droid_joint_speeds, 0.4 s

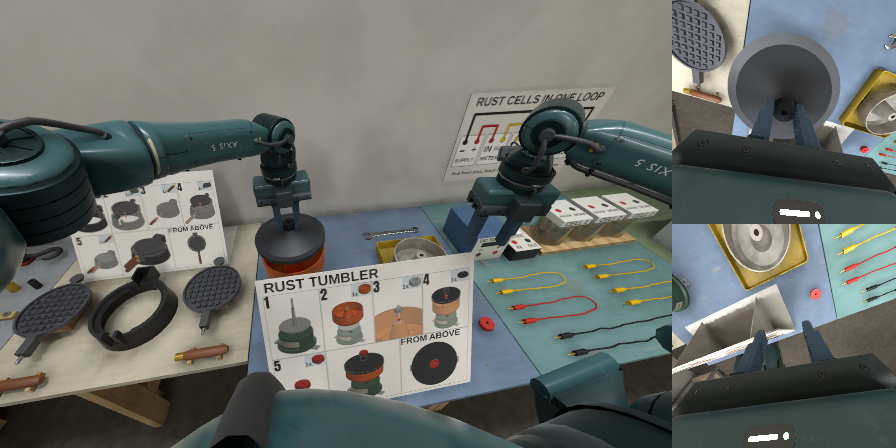R joints 95 86 -85 120 -85 98 50, 348 -388 298, 1 0 -100, -28 -96 0, 50. L joints 101 -4 -113 52 -66 78 51, 552 -34 251, 0 0 -100, -1 -100 0, 27. Torso joints 462. Base. Head -16 41. Camera 110 -23 619, 73 -21 -66, -27 -96 0

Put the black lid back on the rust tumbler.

[-0.03, 0.57, -0.07, -0.09, -0.09, -0.05, -1.05, 0.55, -0.03, -0.01, -0.01, -0.01, -0.01, -0.02, 0.00, 0.99, -0.001, 0.000, 0.000, 0.000, 0.00, 0.00]
